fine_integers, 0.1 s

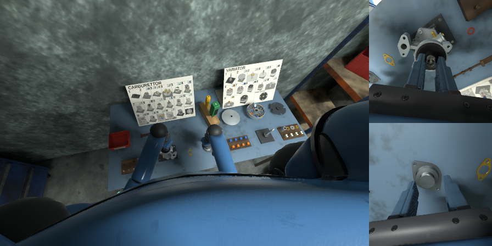R 346 -216 55, 0 0 -100, -12 99 0, 47. L 365 47 134, 0 0 -100, 70 72 0, 22. Base. Camera 92 -13 930, 45 -9 -89, -20 -98 0
34580,-21563,5476,1850,-31353,-4,4727,36510,4670,13382,-11827,-29096,-3,2164,0,0,0

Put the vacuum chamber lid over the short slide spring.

34561,-21541,5471,1851,-31353,-3,4727,36374,4954,14826,-11701,-29148,-2,2964,4,-10,0
